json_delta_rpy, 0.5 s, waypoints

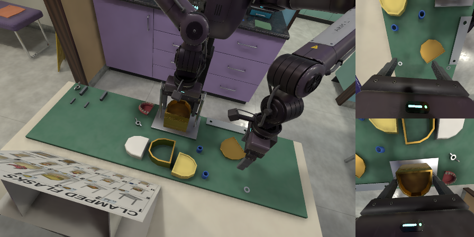R 426 4 973, 0 0 -100, 2 -100 0, 96. L 536 238 981, 0 -1 -100, -99 11 0, 94. Base. Camera 873 47 1466, -63 -6 -77, -24 96 12

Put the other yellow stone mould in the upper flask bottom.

{"right": {"position": {"x": 0.9, "y": -5.4, "z": 127.5}, "rotation": {"roll": 0.1, "pitch": -0.1, "yaw": -2.0}}, "left": {"position": {"x": 34.0, "y": -102.6, "z": -16.3}}, "base": {"forward": -0.1, "left": 0.1, "turn_left": 0.0}}
